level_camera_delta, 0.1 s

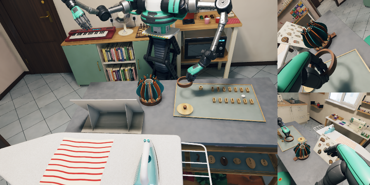R -401 425 1312, 41 90 11, 29 -1 -96, 96, tips 15 -12 123, 21 106 124, 4 106 125, -13 107 122, -28 104 102. L 276 844 1108, -2 100 0, 100 2 1, 4, tips 15 -37 124, 23 -56 126, 6 -56 125, -10 -41 57, -22 -41 52. Base. Camera 1764, -8 63 77, 99 13 0

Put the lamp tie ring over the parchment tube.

R499500499t500500500i500500500m500500500r500500500 L460465516501490504496t502483494i498509497m499508496r499499499l500499499 B500500500
